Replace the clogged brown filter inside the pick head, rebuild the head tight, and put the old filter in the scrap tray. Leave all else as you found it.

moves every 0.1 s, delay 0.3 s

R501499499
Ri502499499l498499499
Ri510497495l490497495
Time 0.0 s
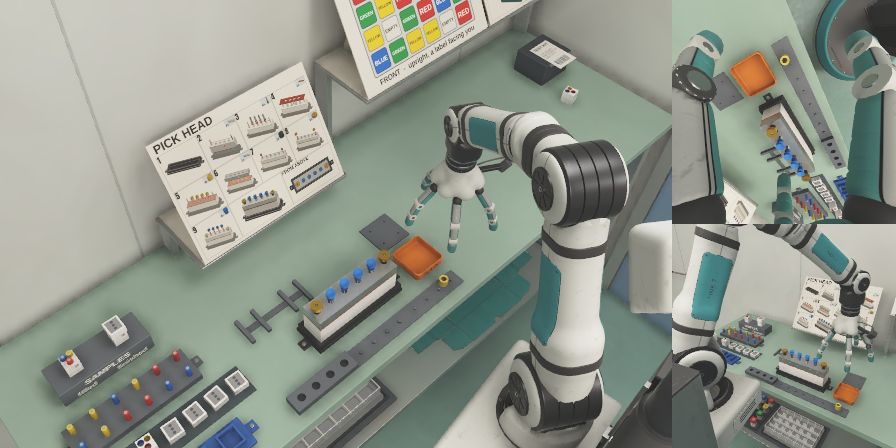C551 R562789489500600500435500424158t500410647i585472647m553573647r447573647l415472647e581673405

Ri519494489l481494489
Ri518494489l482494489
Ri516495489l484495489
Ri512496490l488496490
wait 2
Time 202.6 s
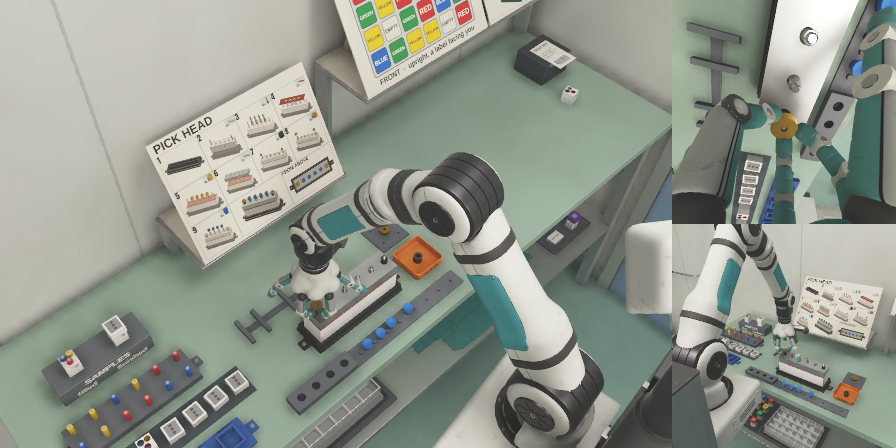C551 R492824455500600500504500400021t500482645i600468640m511516646r489515646l407470643e545687411

R502497500500552500500
R502497500500552500500
R501497500500553500500
R501497500500553500500
R502497500500553500500
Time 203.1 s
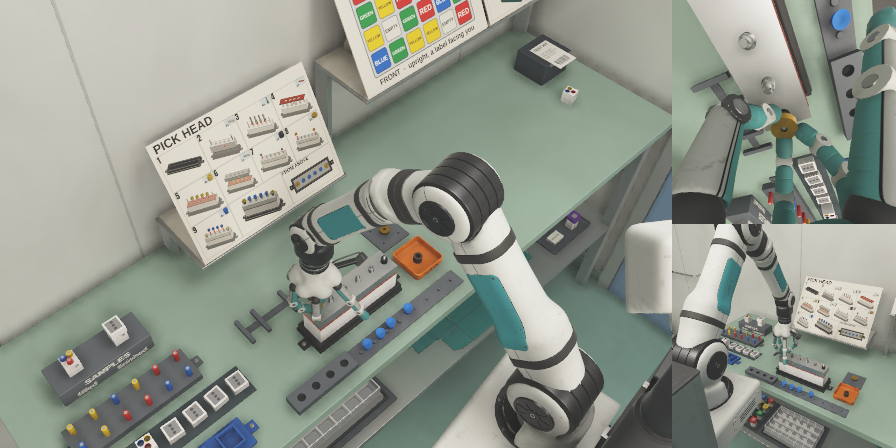C551 R492824455500600500429500429021t500482645i600468640m511516646r489515646l411471645e545687411

R502497500500552500500
R501497500500552500500
R501497500500553500500
R501497500500553500500
R501497500500553500500
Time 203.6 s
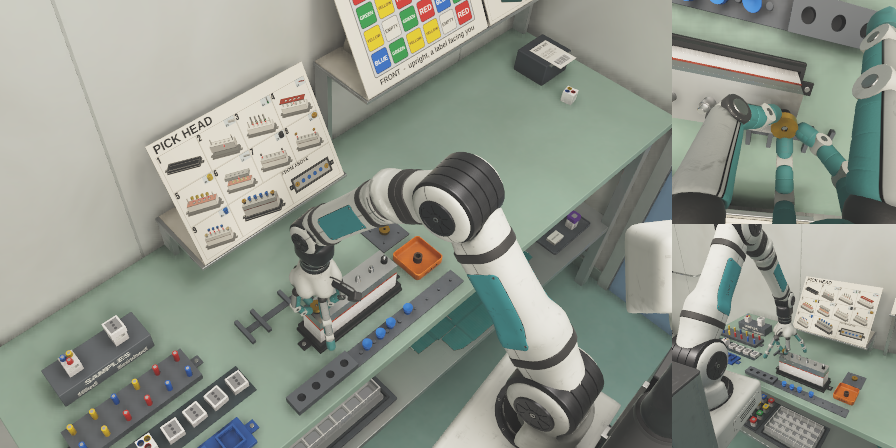C551 R492824455500600500402500520021t500482645i600468640m511515646r490515645l411471645e545687411

R501497500500552500500t500516491m492485491r507489493
R501497500500552500500
R501497500500553500500
R501497500500553500500
R501498500500553500500
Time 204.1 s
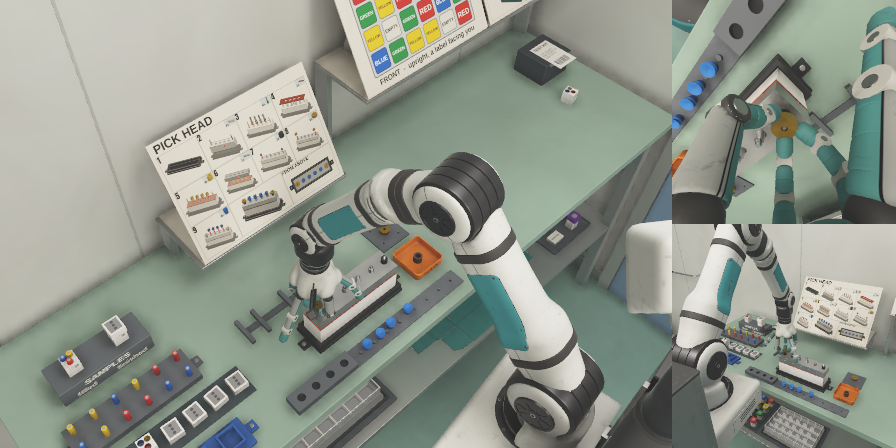C551 R492825455500600500462500593021t500482646i600468640m512515646r490515645l411471645e545687411

R501498501500553500500
R501497501500553500500
R501497500500552500500m491487491r505489494
R501498501501552500500
R502498501501553500500t501517490m489489491r502487493
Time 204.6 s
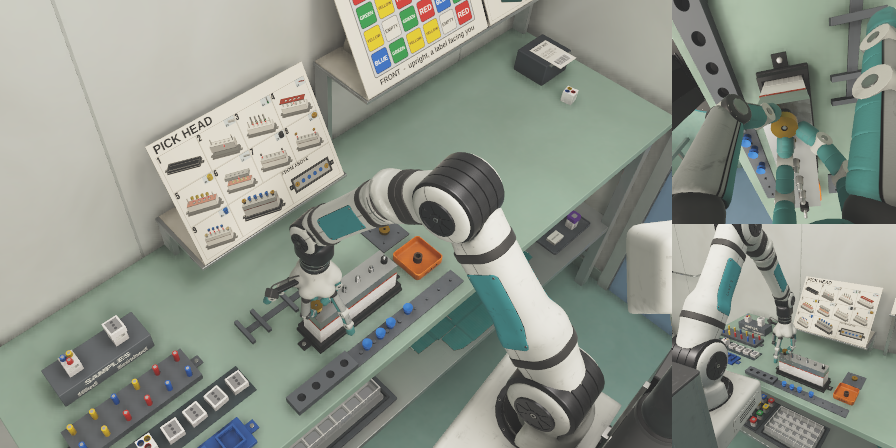C551 R492825455500600499557500582021t500481646i600468640m513514646r491515645l411471645e545687411

R502498499500541500500t501516490m490492493r502485492
R502498499500520500500t501516490r500484492
R502498499500506500500
Rt501516491m490493494r499482493
hold
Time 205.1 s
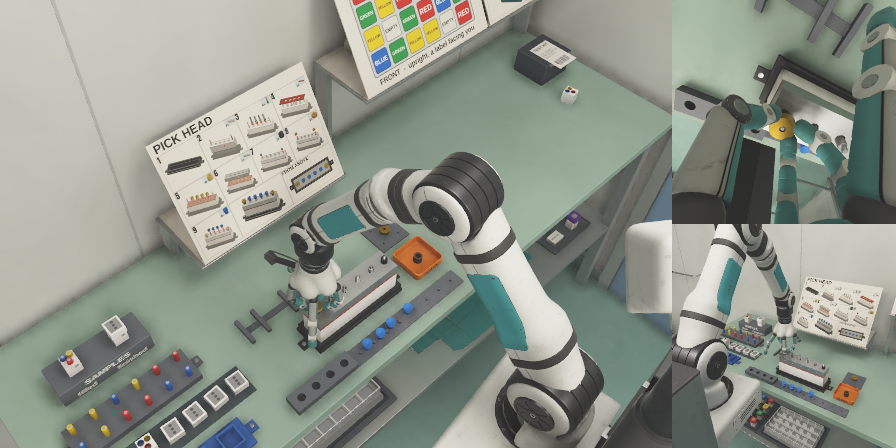C551 R491824456500600500598500521020t500482645i600468640m513511644r493518645l411471645e545687411

Rt501508496m494497497r502492497
Rt500500499m500499500r501500500
Rt500500499m501500500r500501500
R502498499t500500499m500501500
Rt500500499m500501499r498500499
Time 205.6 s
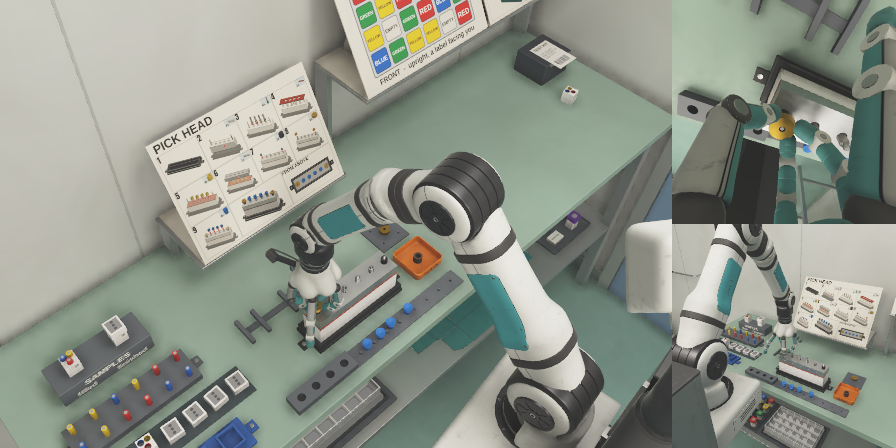C551 R491824456500600500598500520021t500481646i600468640m513511645r493518646l411471645e545687411

Rt500500499m500501499r498501499
Rt500497500m502503500r497503500
Rt500497500m502504500r498503500
Rt500497500m501502500
Rt500498501i506498496m500503501r497500501l489497494
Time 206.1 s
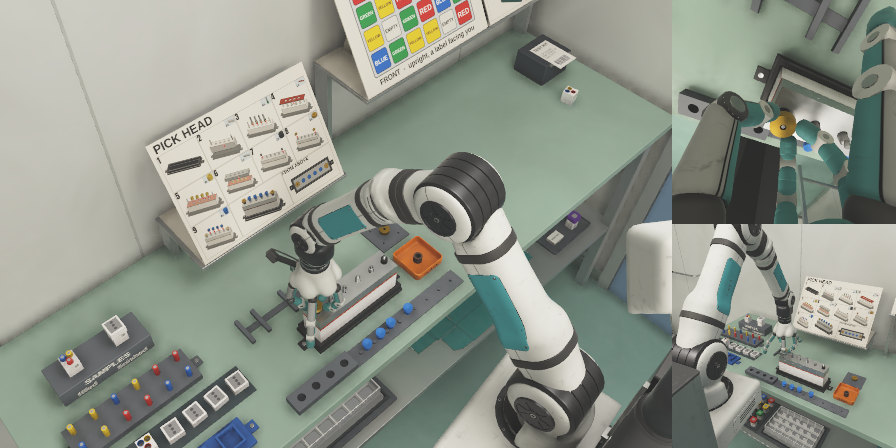C551 R492824455500600500598500520026t500479645i600468640m515513644r491520645l411471645e545687410

Rt500498501m500504502r496500501l487496492
Rt500498501m500505502l487496492
Ri504499497m500504501r497500500l488496491
Ri504499497r498500500l491497493
Ri504499497l493497495
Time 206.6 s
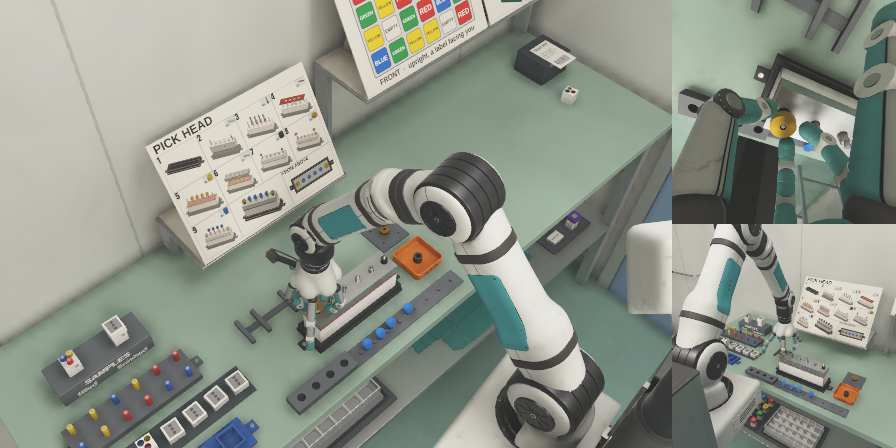C551 R492824455500600500598500520033t500475646i604466637m516518646r487521646l400468639e545687410

Ri504498496l496498497
Ri504498496l496499497
R501500500l497499498
hold
hold
hold
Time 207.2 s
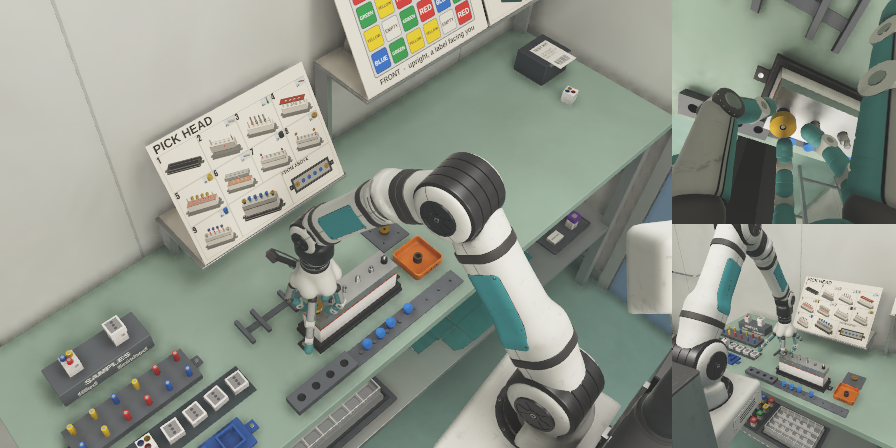C551 R492824455500600500598500520036t500474646i608465634m516521646r485521646l388464630e545687411

R501489500500497500500i504499496
R503479502500492500500l498499498
R509480513500478500500i503499498
R516488525500464500500
R521494536500460500500i504499496l499500499
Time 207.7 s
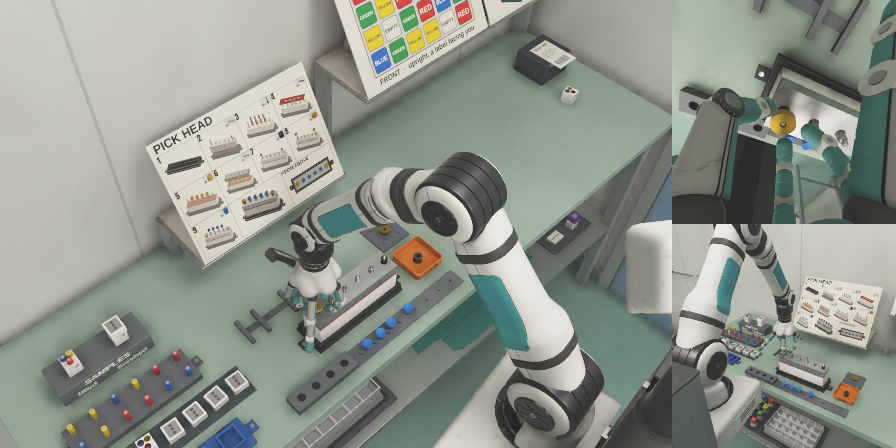C551 R492820456500600500597500525036t500474646i608465634m516521646r485521646l389464631e547685409

R525496543500463500500i504499497
R527499546500468500500
R528501547500471500500
R528504546500472500500
R527505546500473500500
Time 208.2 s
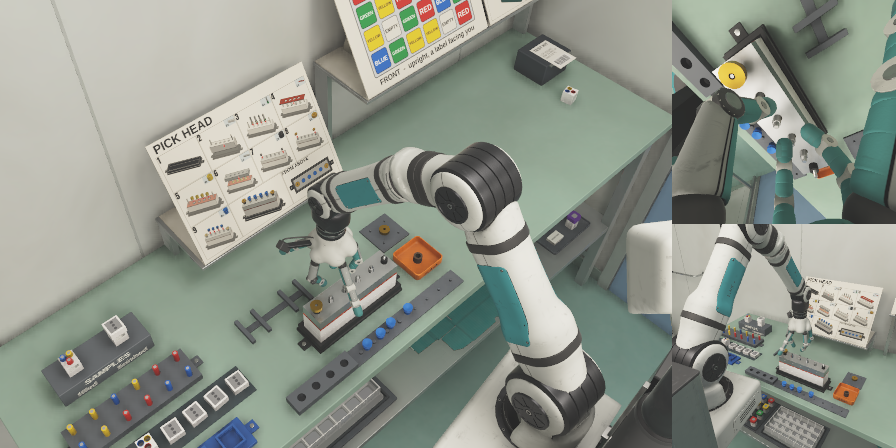C551 R502817475500600500561500579036t500474646i613463629m516521646r485521646l387463629e552686417

R527507545501474500500
R527509545501474500500
R526512545501474500500
R525515544500473500500
R525519542501472500500
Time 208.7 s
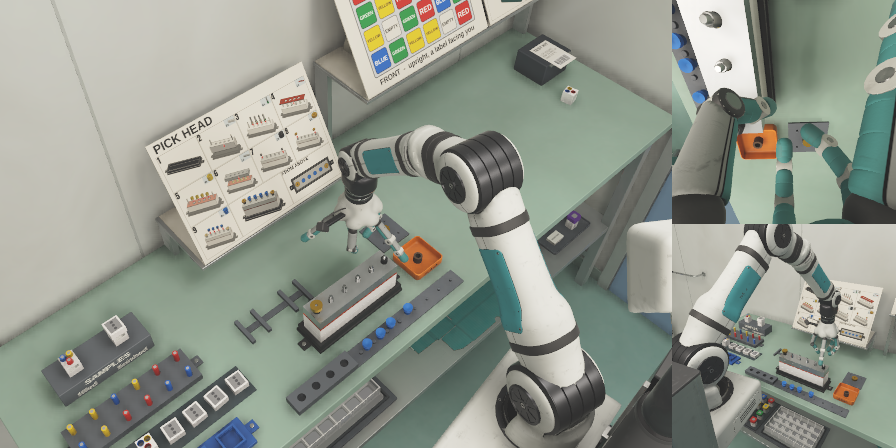C551 R516820500500600499515501599036t500474646i611464631m516521646r485521646l387463629e556695431

R524524540501470500500i502499498
R521530535501468500500
R517536528501467500500
R511534518501471500500
R505527508501478500500
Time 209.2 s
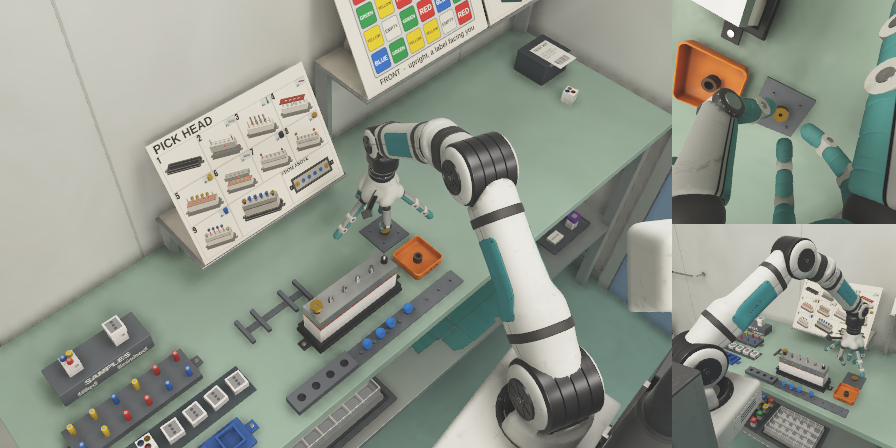C551 R529833523500600499462501592036t500474646i612463630m516521646r485521646l387463629e559711446

R502515502501488500500
hold
hold
hold
hold
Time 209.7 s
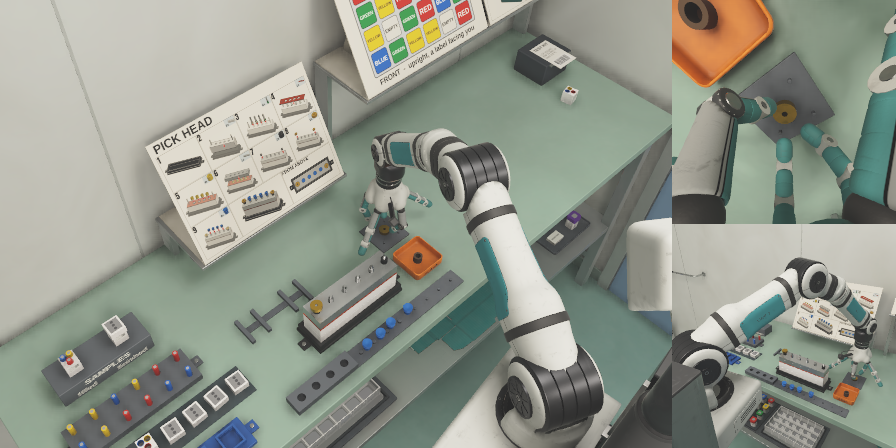C551 R532845528500600499433501575036t500474646i613463629m516521646r485521646l387463629e560721451

hold
R500499498
R499499498
hold
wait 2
R501504499
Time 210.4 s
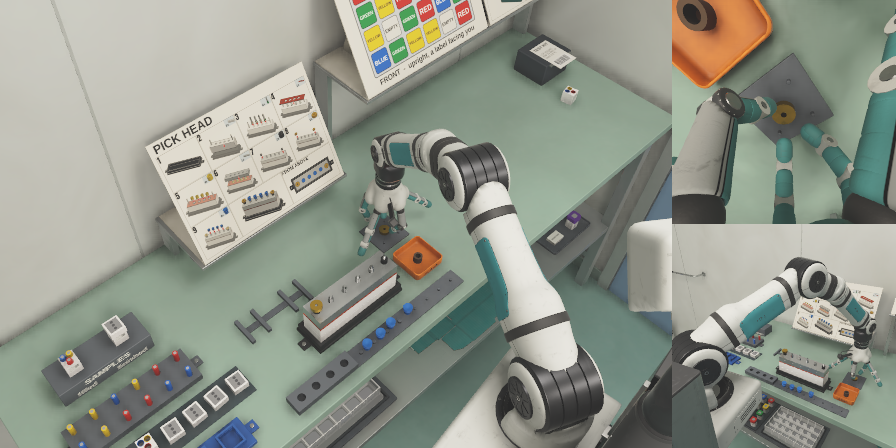C551 R532845528500600500434500575036t500474646i613463629m516521646r485521646l387463629e559721451

R501508499
R501510499
R500508500t500501500m499499500r500499500
R500506499t500505500m497497500r502496500
R500505499
Rt500505500m497496500r503496500
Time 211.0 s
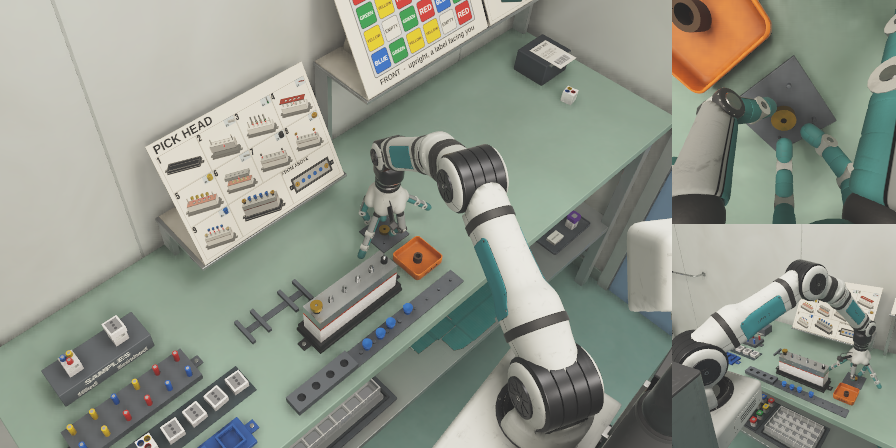C551 R532848528500600500434501575036t500474646i613463629m516521646r485521646l387463629e559724452

Rt500505500m497496500r503496500
Rm497496500r503496500
Rt500502499i499500501m499498499r501498499l501500501
Rt500507495i497501503m496495496r504494496l504501504
Rt500513492i494502505m494491493r507490493l506502505
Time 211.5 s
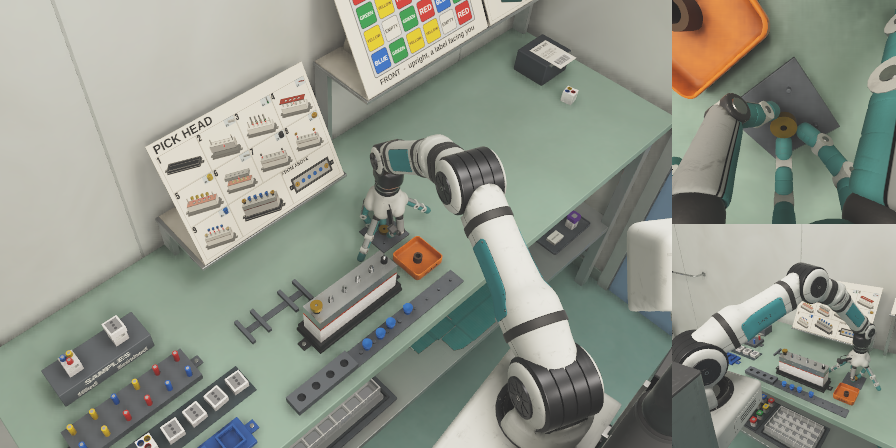C551 R532850528500600500434500575024t500481647i613463629m512516647r488517647l387463629e559725453

R501498499t500514492i493503507m493491494r507490493l506502506
R501492499i494502505r507490494l506502505
R501483499i494502505l506502505
R500471499i494502505l506502505
R500462499500497500500i494502504l506502504
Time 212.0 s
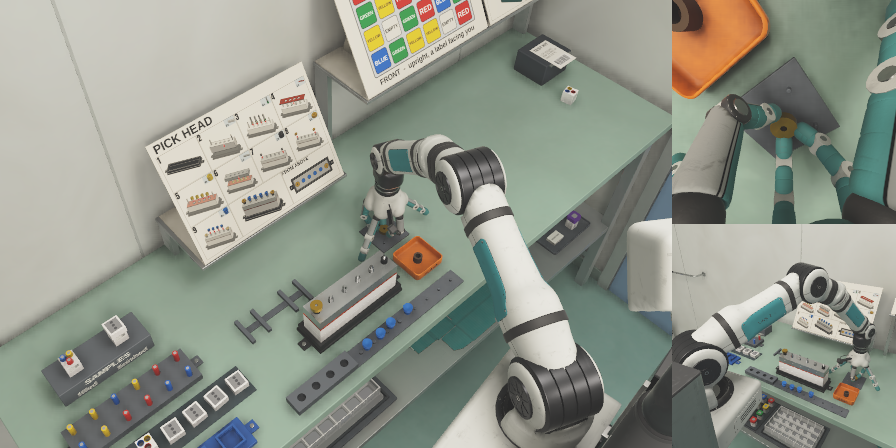C551 R532850528500600500434500575021t500482645i607465634m511514645r489516646l393465634e559724452

R500457497500484500500
R500456493500469500500
R499460486500458500500i496501503m493492495l504502503
R499466479499452500500i494502503l505502503
R498473472499450500500i495501503r507489494
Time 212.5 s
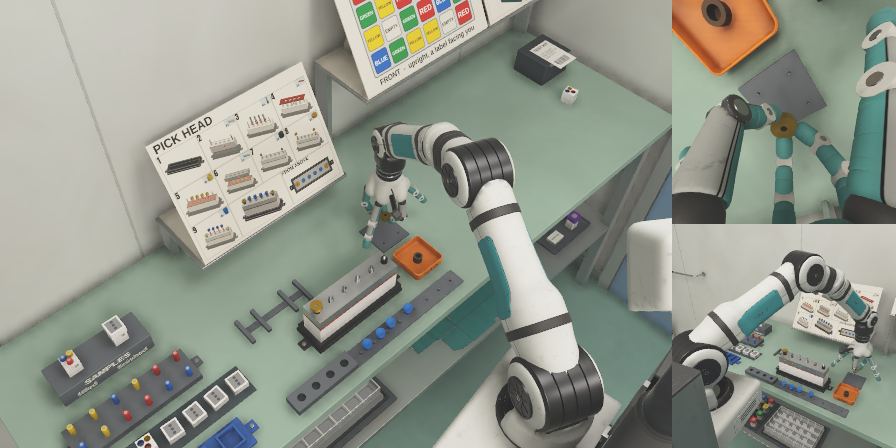C551 R532833528500600500422500563021t500482645i599468640m511514645r489516646l401468640e561711447

R497478467500449500500i499500500l502500501
R497482463500449500500i498501501l502500501
R498486462499450500500
R498491462499450500500
R498495462500449500500
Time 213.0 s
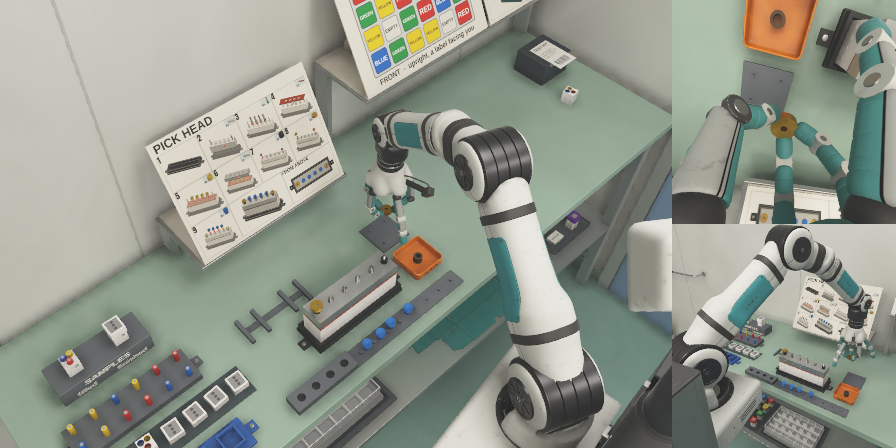C551 R531817514500600500403500478021t500482645i594469643m511515645r489516646l406469643e563695434

R498498465500449500500
R498501469499450500500
R499504477499453500500
R500505484500458500500
R500504490500466501500
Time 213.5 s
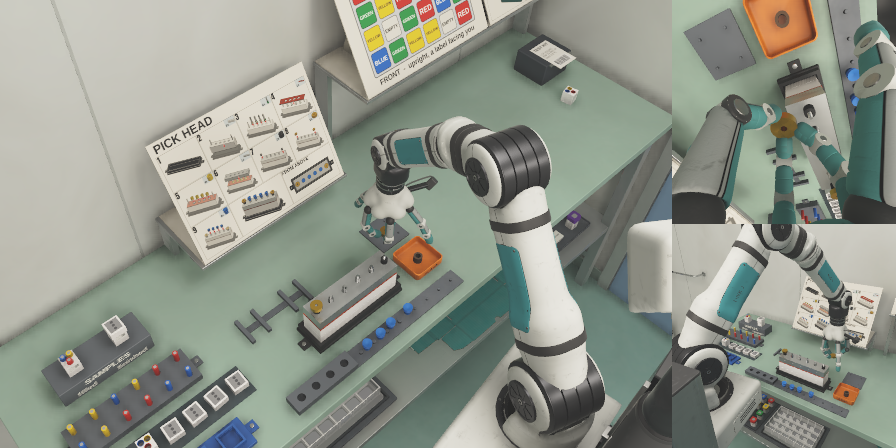C551 R529814495500600500461500408021t500482645i592470644m511515645r489516646l407469644e563686423

R500503495499475501500
R501502498500486500500
hold
hold
Ri498500500m492493495r507489493l501501500
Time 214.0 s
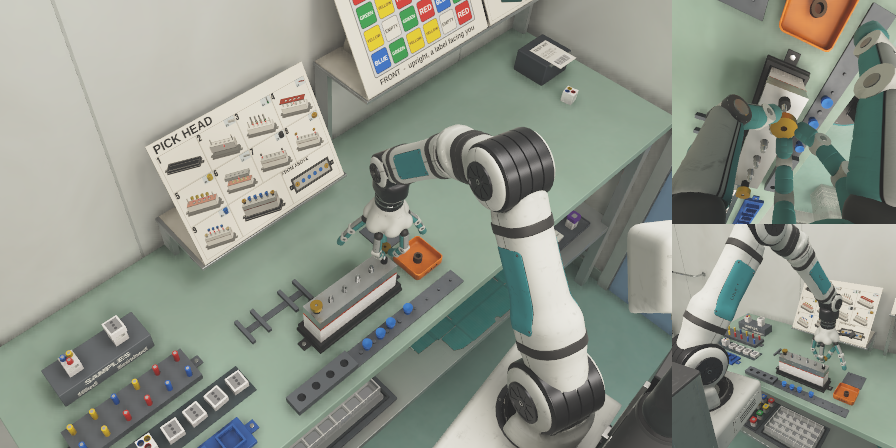C551 R529817488500600499524499403021t500482645i592470644m511515645r489516646l407469644e563685422

hold
hold
R501499500i499501501l503501501
hold
hold
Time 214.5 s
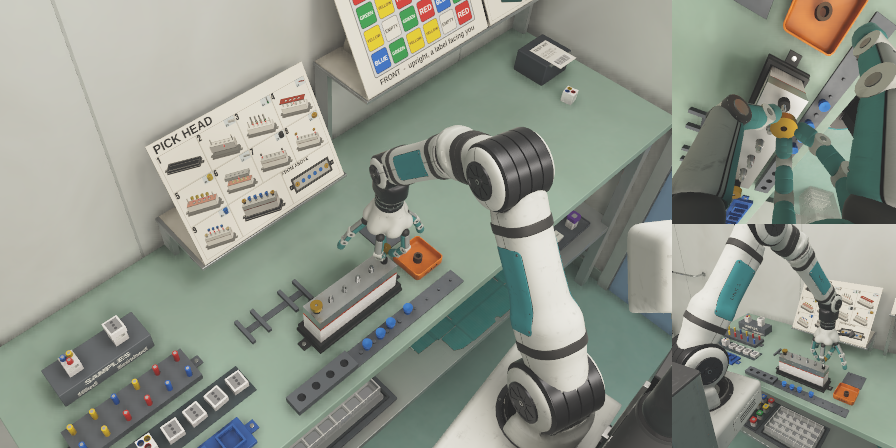C551 R529817488500600500526500403021t500482645i590471644m510515645r489516646l408470644e563685422

hold
R501504500
R501509500
R501510500
R501507500
R501505499
